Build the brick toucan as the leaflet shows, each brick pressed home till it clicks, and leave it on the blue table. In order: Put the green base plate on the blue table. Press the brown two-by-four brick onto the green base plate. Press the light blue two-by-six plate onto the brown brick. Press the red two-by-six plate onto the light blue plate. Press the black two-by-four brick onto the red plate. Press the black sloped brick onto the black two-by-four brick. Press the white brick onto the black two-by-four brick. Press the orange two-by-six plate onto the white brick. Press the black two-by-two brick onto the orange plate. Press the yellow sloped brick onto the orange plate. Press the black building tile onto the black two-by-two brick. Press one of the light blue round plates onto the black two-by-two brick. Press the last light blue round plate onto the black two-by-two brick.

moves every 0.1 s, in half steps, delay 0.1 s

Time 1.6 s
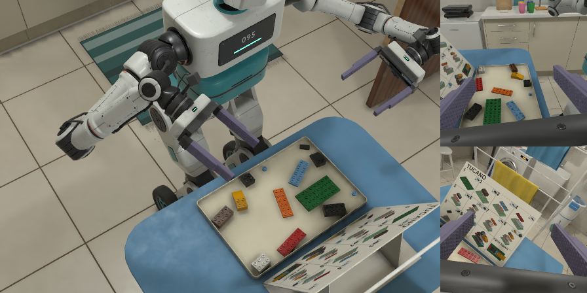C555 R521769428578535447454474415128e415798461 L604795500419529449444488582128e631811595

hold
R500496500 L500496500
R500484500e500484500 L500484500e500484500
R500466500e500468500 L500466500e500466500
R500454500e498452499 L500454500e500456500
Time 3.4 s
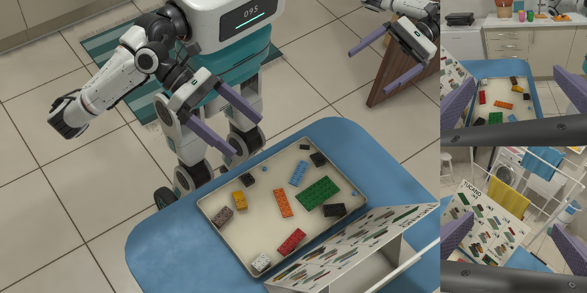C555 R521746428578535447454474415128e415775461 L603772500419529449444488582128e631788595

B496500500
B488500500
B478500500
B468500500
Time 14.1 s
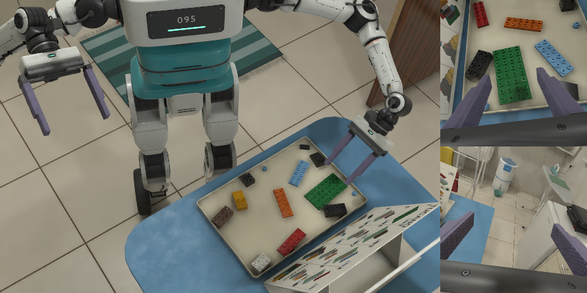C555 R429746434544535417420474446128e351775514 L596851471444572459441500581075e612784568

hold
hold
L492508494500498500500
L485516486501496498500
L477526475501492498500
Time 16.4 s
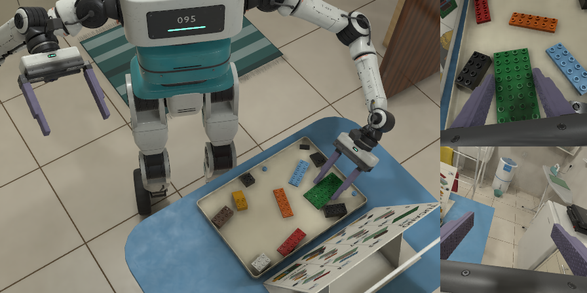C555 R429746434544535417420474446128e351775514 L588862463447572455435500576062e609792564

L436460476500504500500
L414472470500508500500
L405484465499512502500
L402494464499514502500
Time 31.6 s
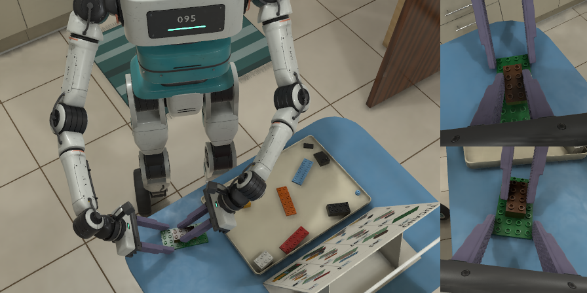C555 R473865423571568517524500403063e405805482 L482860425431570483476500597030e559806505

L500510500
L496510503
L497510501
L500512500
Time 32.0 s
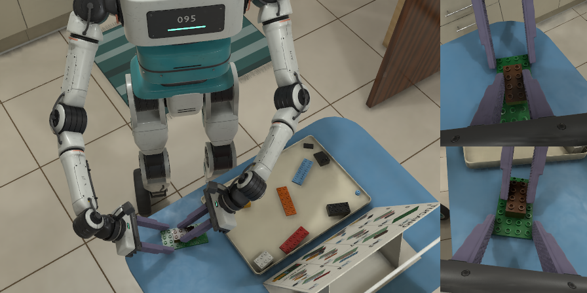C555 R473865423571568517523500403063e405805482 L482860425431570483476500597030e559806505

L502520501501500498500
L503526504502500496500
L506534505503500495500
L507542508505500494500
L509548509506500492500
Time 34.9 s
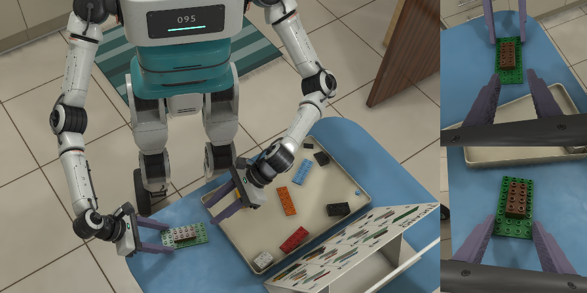C555 R473865423571568517524500403063e405805482 L504849436435571475465501593044e580806518

L586476555503476499500
L588480556501474498500
L589486559503474499500e562472594
L590492557503476499500
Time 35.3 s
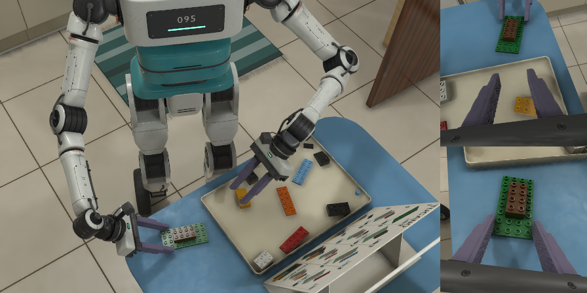C555 R473865423571568517524500403063e405805482 L524844449442572462446501584044e598802537

L590502557503476499500
L590508557503474499500
L588514556503474499500
L588520556501476498500
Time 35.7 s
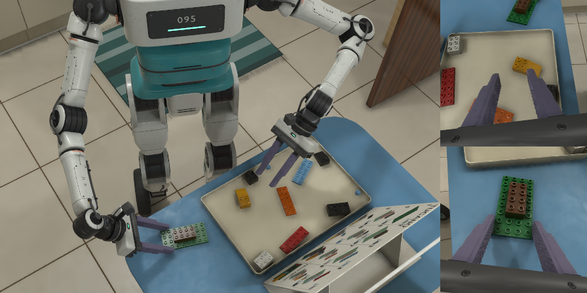C555 R473865423571568517524500403063e405805482 L544844462451574453431500572044e609791558

L588524556501476498500
L588524556503476499500
L585524554503478499500
L576524550503482499500
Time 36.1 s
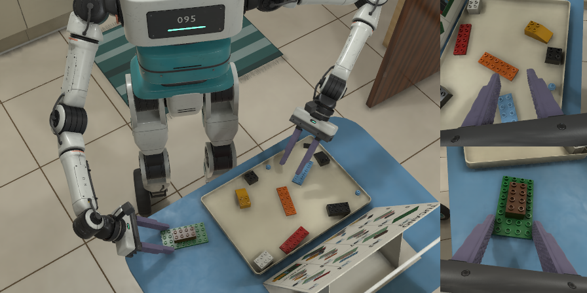C555 R473865423571568517524500403063e405805482 L565849476462575445418500557044e617759570

L559518539500490500500
L542512523500496500500
L524506510
L508502502500500500500
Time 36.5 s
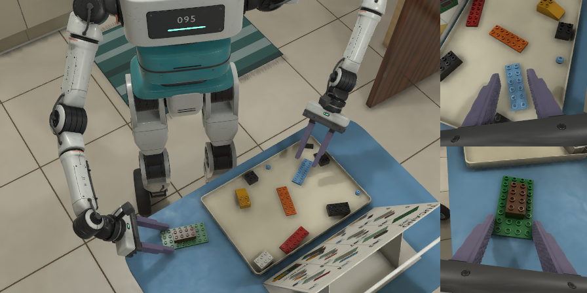C555 R473865423571568517524500403063e405805482 L575852482465575443415500552044e617749570

hold
hold
L493510492500498500500e503508486
Re499504502 L487520482502496501500e505530487
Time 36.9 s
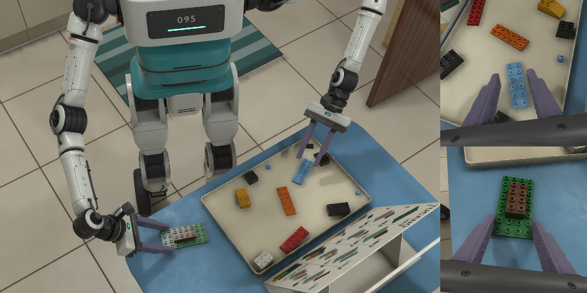C555 R473865423571568517524500403063e405805482 L575852481466575443415501552044e617749570

L480534477502494501500e501576512
L483540471500492500500e493608532
L488538478e489588521
L499530493501498498460e492548512
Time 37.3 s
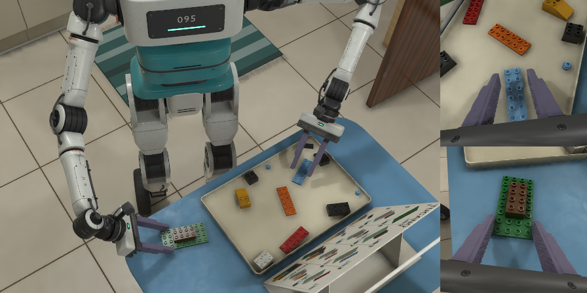C555 R473865423571568517524500403063e405805482 L571860477467575442413499548044e616764572

L500514496499500497460
L498506499500500500460
hold
L500500500500500500469
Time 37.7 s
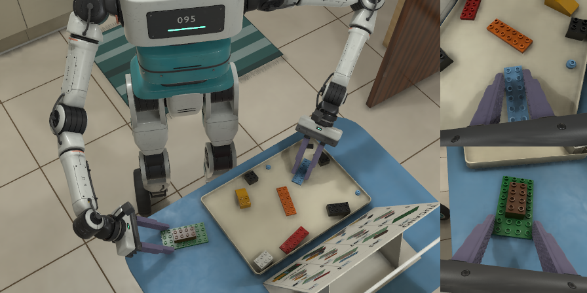C555 R473865423571568517524500403063e405805482 L571863476468575442412500548031e615771574

hold
hold
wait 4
L499486497
L495470493
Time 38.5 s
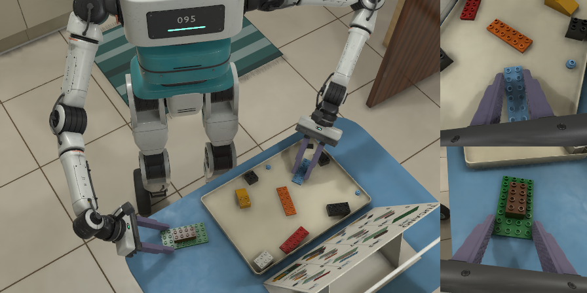C555 R473865423571568517524500403063e405805482 L571863476468575442412500548031e615771574

L471462481502504501500
L444462465502508501500
L425472453500514500500
L414482448497522501500
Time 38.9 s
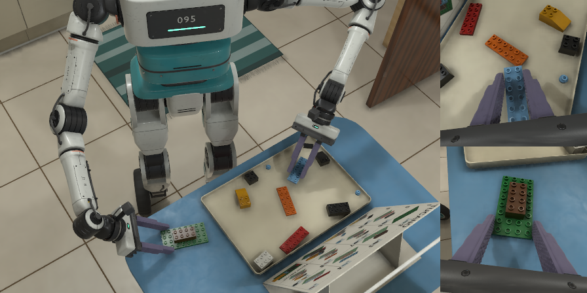C555 R473865423571568517524500403063e405805482 L564855472466575444414500551031e615774573

L411492446499526502500
L411496446500528500500
L408496447500528500500
L408496447500528500500
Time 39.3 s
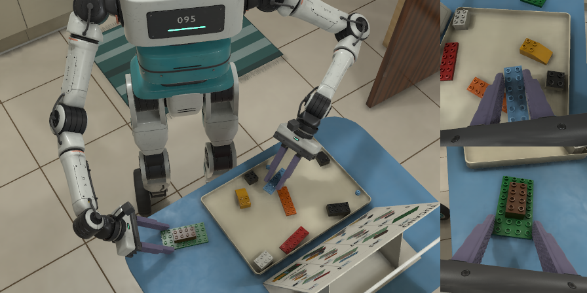C555 R473865423571568517524500403063e405805482 L545853460456575450425500566031e607796561

L410496448500526500500
L412496449499526502500
L412496449499526502500
L411496446498526499500
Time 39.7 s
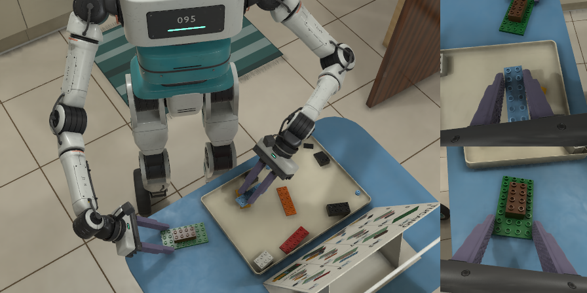C555 R473865423571568517524500403063e405805482 L525852449447575461440499580031e595807542

L411496446498526499500
L413498447500526500500
L412498449500526500500
L414500449498526499500
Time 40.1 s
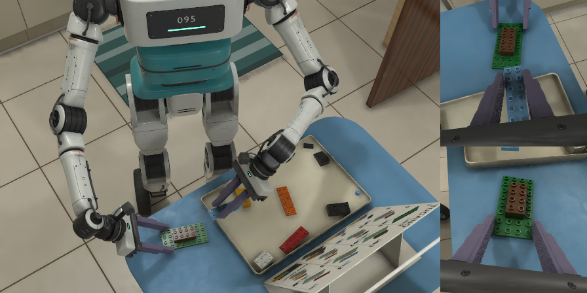C555 R473865423571568517524500403063e405805482 L505851437439575473458499591031e581809521

L416504453498522499500
L422508458500516500500
L443514471
L464516482498500499500
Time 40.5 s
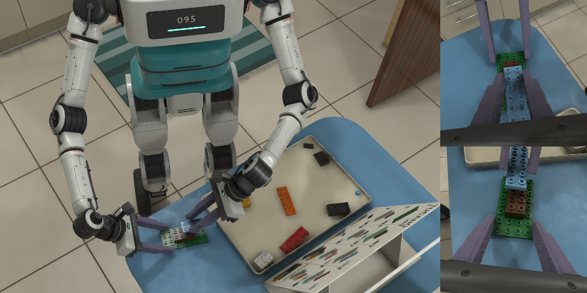C555 R473865423571568517524500403063e405805482 L485852426435575485476499597031e561804503

L484512492
hold
hold
hold
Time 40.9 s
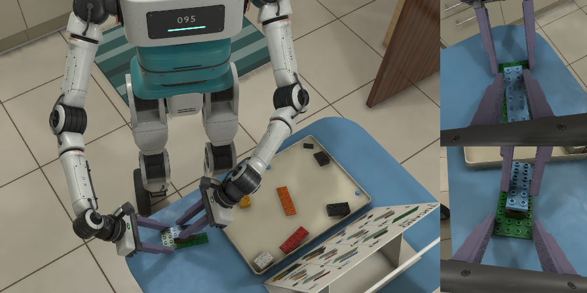C555 R473865423571568517524500403063e405805482 L481854425436575484475500597031e559804503

hold
hold
L503508499
L504514500
L504516502
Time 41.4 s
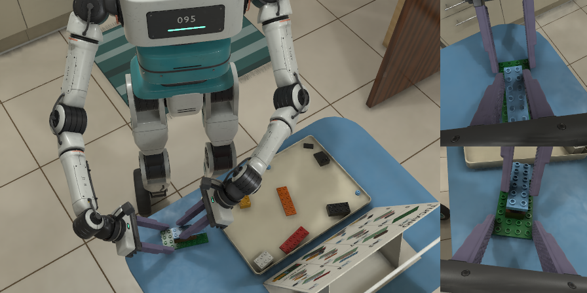C555 R473865423571568517524500403063e405805482 L482855425436575484475500597031e559804503

L503514504
L500510500
L498508495
L501510494
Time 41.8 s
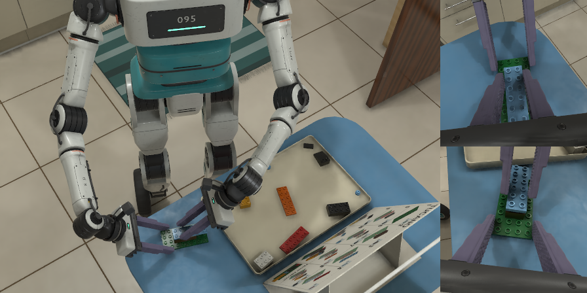C555 R473865423571568517524500403063e405805482 L482857425436575484475500597031e558805503

L504510496500500500500
L500510500
L496510503
L497512501
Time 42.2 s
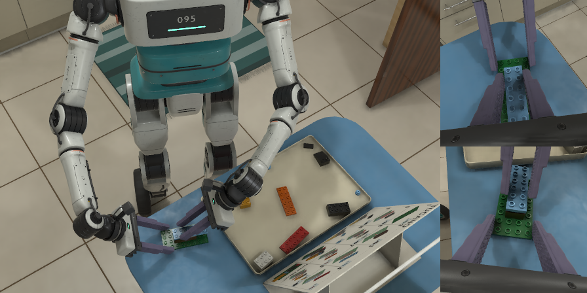C555 R473865423571568517523500403063e405805482 L482857425435574484475500597031e558805503

L500514500
L502520501
L503528504502500496500
L504534504503500495500
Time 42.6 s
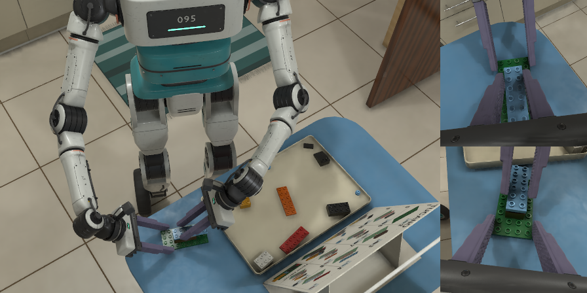C555 R473865423571568517523500403063e405805482 L482857425435574483475500597031e559805503

L505542507505500494500
L509544509505500494500
L510550512506500492500
hold
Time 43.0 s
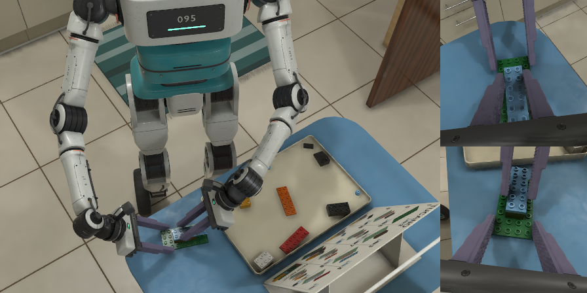C555 R473865423571568517523500403063e405805482 L482857425435574483475500597031e558805503

L510550512
hold
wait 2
L506524505504500496500
L502506501504500497514
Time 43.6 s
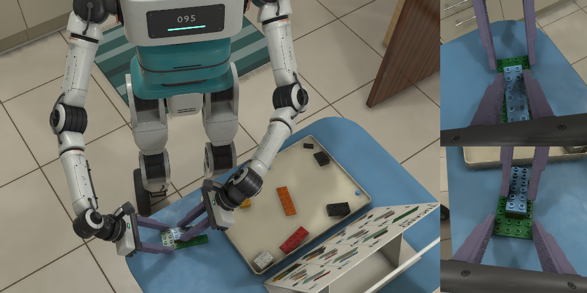C555 R473865423571568517523500403063e405805482 L482858425435574483475500597031e558805504

L500502500501500498500
L500500500501500498500
hold
hold
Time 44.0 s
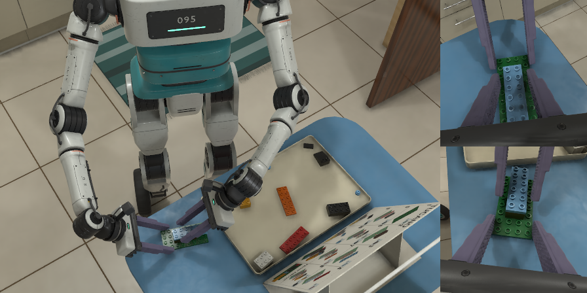C555 R473865423571568517524500403063e405806482 L482858425435574483475500597045e559806504

hold
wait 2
L503500499
L513490502
L527478505500500500503
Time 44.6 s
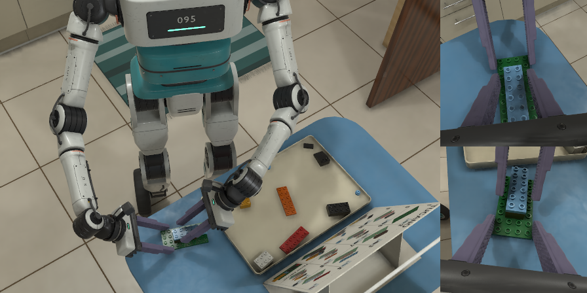C555 R473865423571568517524500403063e405805482 L482858425436575484475500597045e559805503

L553472507500498500500e538502517
L577474508501494503500
L595482508501488503500
L602490507500482504503
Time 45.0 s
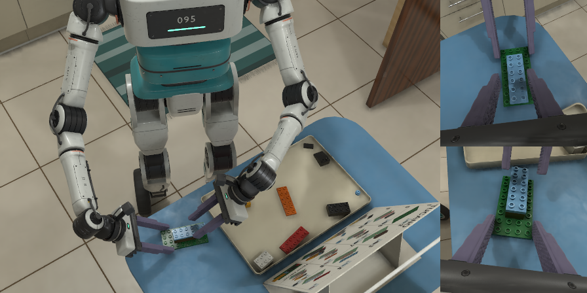C555 R473865423571568517524500403063e405805482 L496852426436574481472500596045e571806509

L605498506500478504503
L606502504498476504503
L605504501497476505495
L605504501497478505500
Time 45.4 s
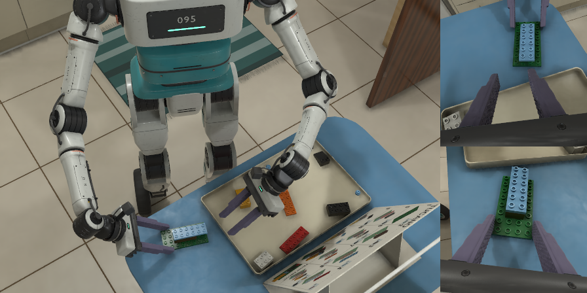C555 R473865423571568517524500403063e405805482 L519851428438572469456500590048e585806522

L606504502498478504500
L606506502498476504500e535498551
L606506502498476504500
L606506504498478504500
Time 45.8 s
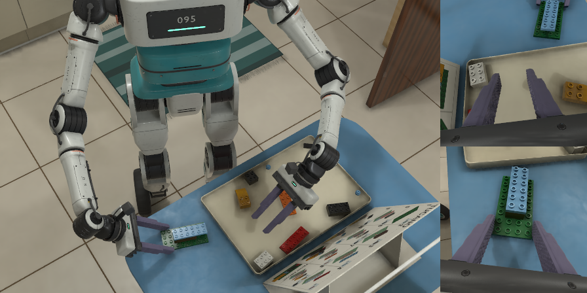C555 R473865423571568517524500403063e405805482 L540851428441570459442500582043e592806530

L602504502498478504500
L593504502498482504500
L571504502497488501500
L547502501
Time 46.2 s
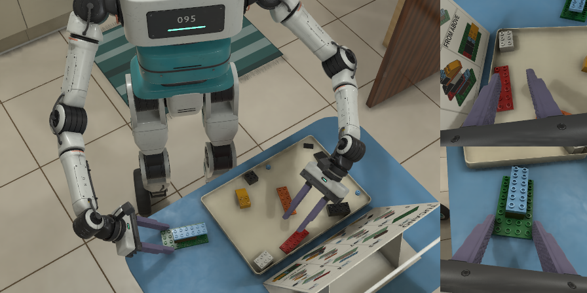C555 R473865423571568517524500403063e405805482 L564852429447567448429499571043e598803540

L522502500
hold
hold
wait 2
L490506488502500501460
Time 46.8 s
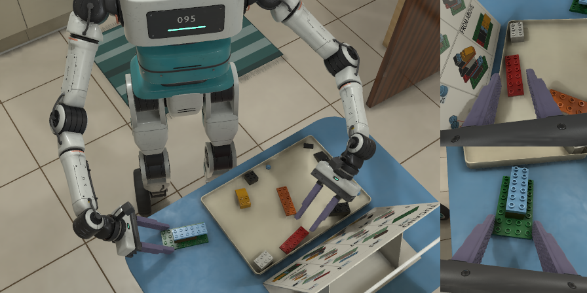C555 R473865423571568517524500403063e405805482 L568852429448567447429500570043e599803540

L480512477502500501460
L472518470500500500460
L473524469
L479530476
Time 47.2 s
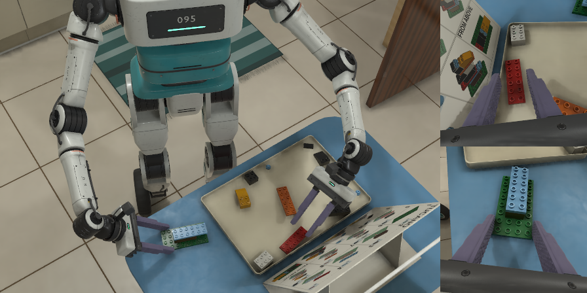C555 R473865423571568517524500403063e405805482 L564855425448567448429499570035e594805534

L488528485500500500476
L496518496
hold
L500502500
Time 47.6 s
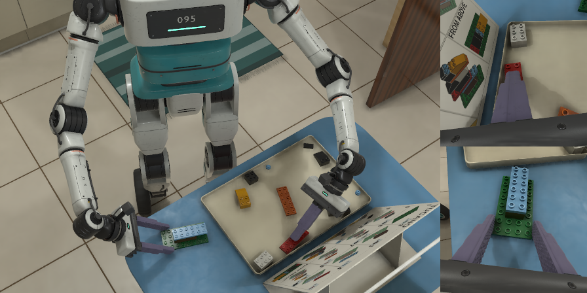C555 R473865423571568517524500403063e405805482 L561860422447567448429499570000e592806532

hold
L501506498
L501510498
L500510500
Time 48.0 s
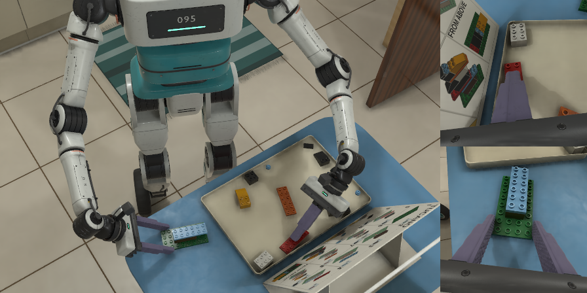C555 R473865423571568517524500403063e405805482 L562861422448567448429499570000e592806532

hold
L496504503
L492502507
L493502510
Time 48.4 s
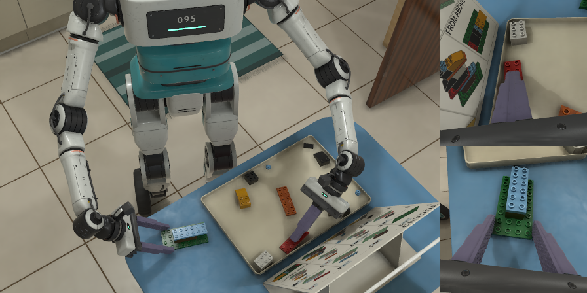C555 R473865423571568517524500403063e405805482 L561862422448567447429499570000e592807532

L495502509
L497500505
L499498502500500500540
L500484500500500500540
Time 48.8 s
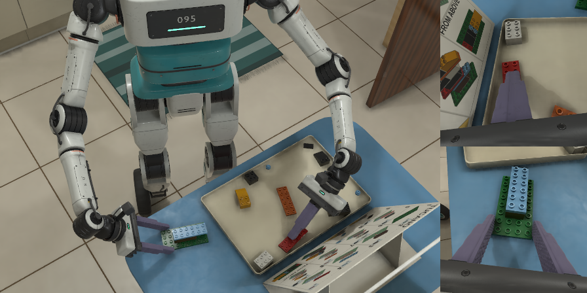C555 R473865423571568517524500403063e405805482 L560862424448567447429499570000e592807534

L505470503500500500540
L517462515500500500540
L527464527500500500526
L528476530
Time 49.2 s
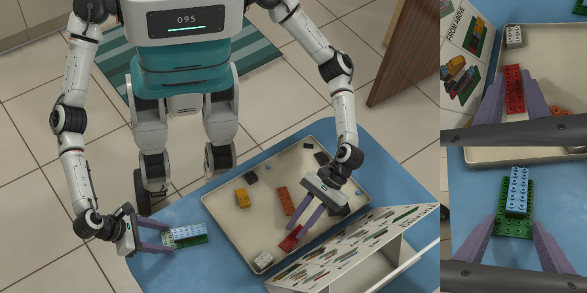C555 R473865423571568517524500403063e405805482 L562856425448567447429500570038e595805536

L523486525
L515494514
L507498504
hold
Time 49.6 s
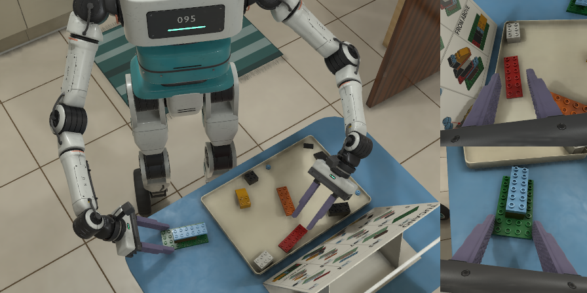C555 R473865423571568517524500403063e405805482 L567852431448567447428500570043e599802541

hold
L493510492
L486522484
L482536478
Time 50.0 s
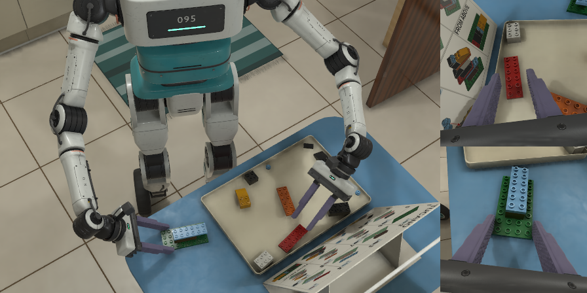C555 R473865423571568517524500403063e405805482 L566854430448567447429500570043e599803541

L484542478
L490538488
L498526495501500498460
L501514498501500498460
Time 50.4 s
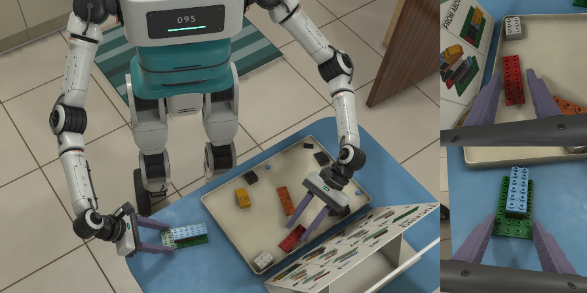C555 R473865423571568517524500403063e405805482 L563862426448567447429500570043e594806536

L499504497500500500460
hold
L500500500500500500469
hold
hold
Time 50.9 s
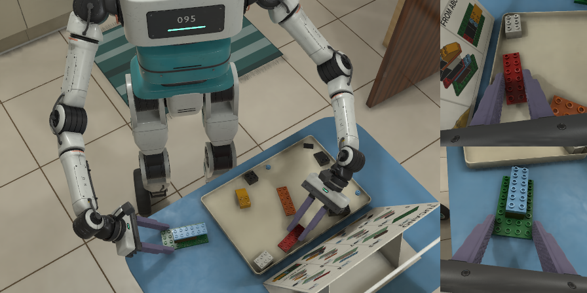C555 R473865423571568517524500403063e405805482 L563863426448567448429500570031e594807536

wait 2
L498486499
L494468499498500499500e505498507
L467458499498504499500
L433460500500508500500
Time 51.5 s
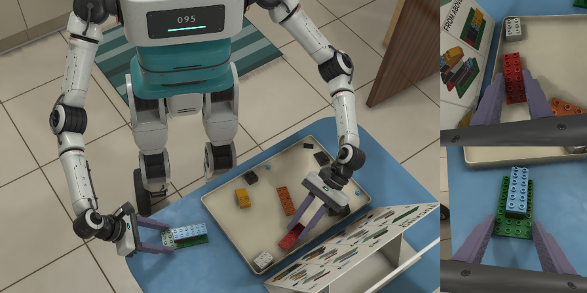C555 R473865423571568517524500403063e405805482 L562859426448567447429500570031e594806536

L409470499502514501500
L397480499499522502500
L394490500499524502500
L394494500500524500500
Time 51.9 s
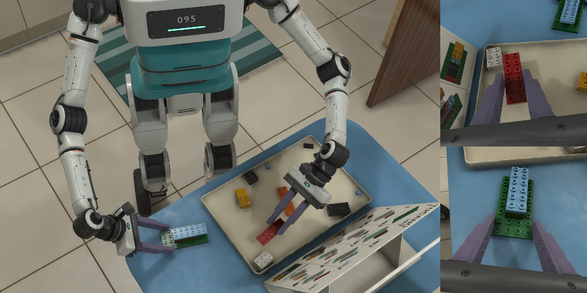C555 R473865423571568517524500403063e405805482 L544852426443567453437501577031e592806532

L395494499500524500500
L395494499500524500500
L394494500500522500500
L394494500500522500500
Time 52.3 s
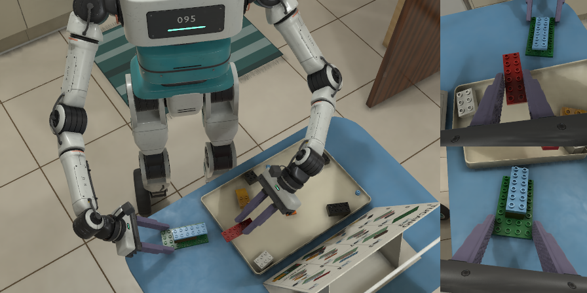C555 R473865423571568517524500403063e405805482 L518851426435567465454501589031e581808520

L395496499500524500500
L395496499500524500500
L401502497500520500500e435498456
L411506495500516500500e436498463
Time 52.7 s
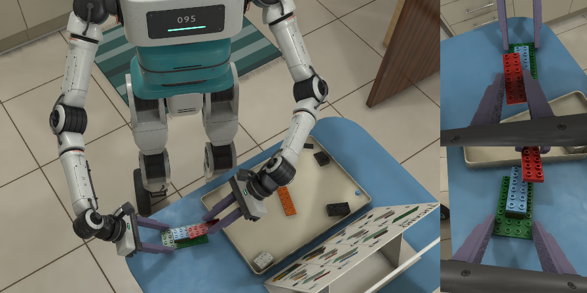C555 R473865423571568517524500403063e405805482 L497850426430567476468500595031e572807512

L433512495
L460516495500502500500
L482510495
hold
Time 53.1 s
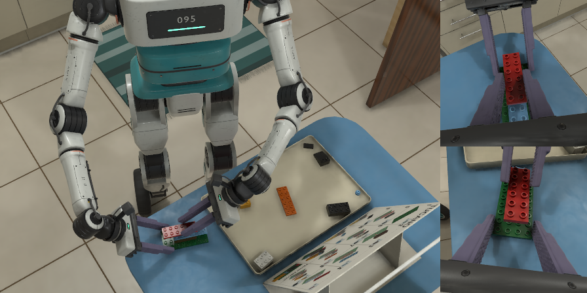C555 R473865423571568517524500403063e405805482 L482852425428567482476500597031e561807506

hold
hold
L503508499
L503514499501502498500
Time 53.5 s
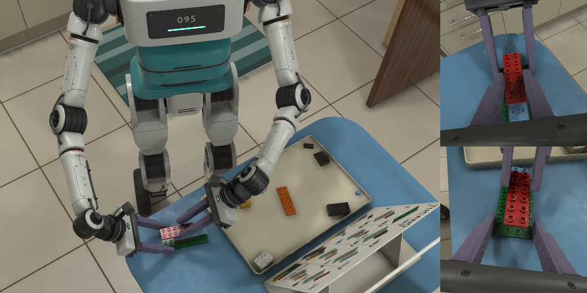C555 R473865423571568517524500403063e405805482 L482853425428567482476500597031e561807506

L501514503
L501512503
L501510498
L499508493
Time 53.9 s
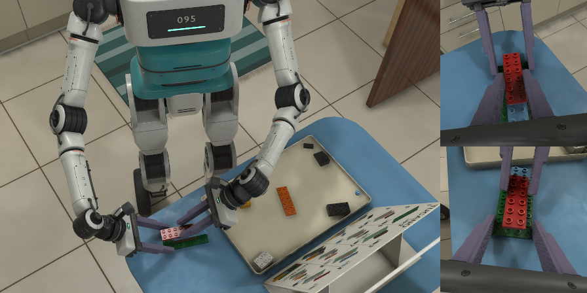C555 R473865423571568517524500403063e405805482 L482855425428567482477500597031e560807506

L502510492
L504508496
L500508500
L496510503
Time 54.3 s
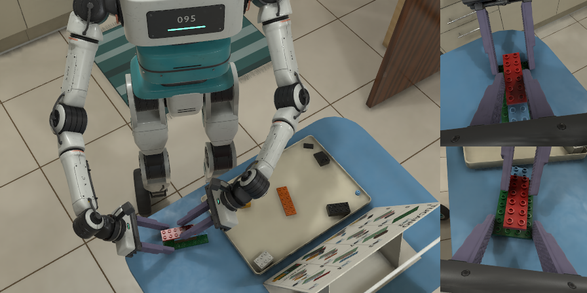C555 R473865423571568517523500403063e405805482 L482855425428568483477500597031e559807505

L497510501
L500512500
L502518501
L503526504504500497500
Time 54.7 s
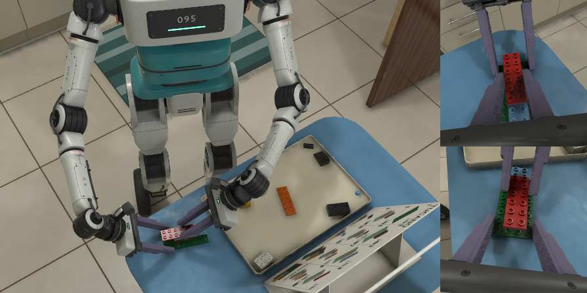C555 R473865423571568517524500403063e405805482 L482855425428567482477501597031e560807506

L504534504
L505542507504500493500
L509546509505500491500
L510550512
